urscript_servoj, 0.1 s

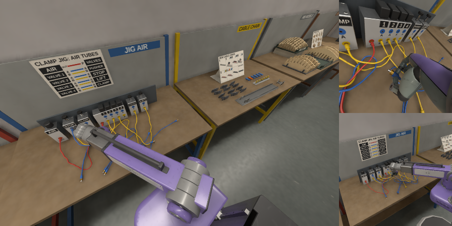R joints -22 86 95 -28 -77 97, 660 168 102, 10 23 -97, 40 -90 -17, 0, tips 17 37 103, 19 59 103, 7 32 70, -8 28 65, -17 31 57. Torso joints 708. Base. Camera 16 120 838, 51 -45 -73, -66 -75 0
servoj([-0.3858, 1.4927, 0.095, -0.4855, -1.3396, 1.6876])
rq_move(255)
set_thumb([0.017, 0.037, 0.103])
set_index([0.019, 0.059, 0.103])
set_middle([0.007, 0.032, 0.070])
set_ring([-0.008, 0.028, 0.065])
set_little([-0.017, 0.031, 0.057])
set_torso([0.708])
set_base([0.000, 0.000, 0.0000])

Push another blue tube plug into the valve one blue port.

servoj([-0.3419, 1.5045, 0.125, -0.4863, -1.4313, 1.8768])
set_thumb([0.020, 0.050, 0.095])
set_index([0.022, 0.046, 0.095])
set_ring([-0.008, 0.029, 0.064])
set_little([-0.016, 0.031, 0.058])
